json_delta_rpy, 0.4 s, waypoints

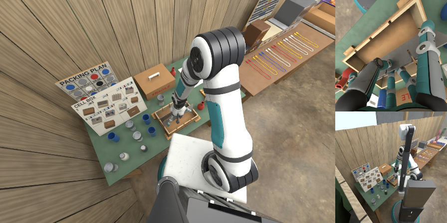R 382 225 113, 2 -1 -100, 68 73 0, 0, tips 0 -4 145, 97 -32 142, 6 8 148, -5 8 148, -100 -32 140. Base. Camera 1 203 965, 41 10 -90, 24 -97 0

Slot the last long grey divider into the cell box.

{"arm": {"position": {"x": 0.1, "y": -0.4, "z": -4.5}, "grip": 0.07, "thumb": {"thumb_x": 0.0, "thumb_y": 18.1, "thumb_z": -12.8}, "index": {"index_x": 2.0, "index_y": -0.7, "index_z": -1.5}, "middle": {"middle_x": -13.9, "middle_y": -18.1, "middle_z": -15.0}, "ring": {"ring_x": 13.9, "ring_y": -18.0, "ring_z": -14.1}, "little": {"little_x": 0.2, "little_y": 0.1, "little_z": 0.4}}}
